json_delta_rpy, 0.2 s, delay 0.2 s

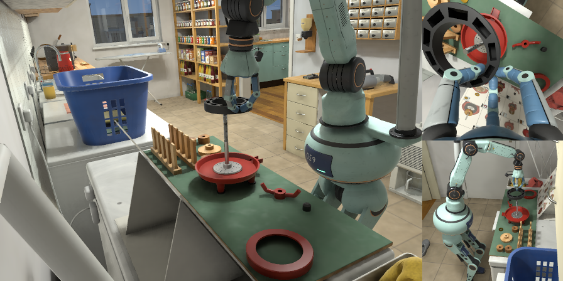R 443 132 259, 0 -16 -99, -1 99 -16, 16, tips 0 -23 147, 10 8 144, -10 7 144. Base. Camera 809 881 473, -33 -88 -34, -93 37 -6

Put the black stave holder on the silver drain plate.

{"arm": {"position": {"x": 0.0, "y": -2.0, "z": -54.6}, "grip": 0.01}}
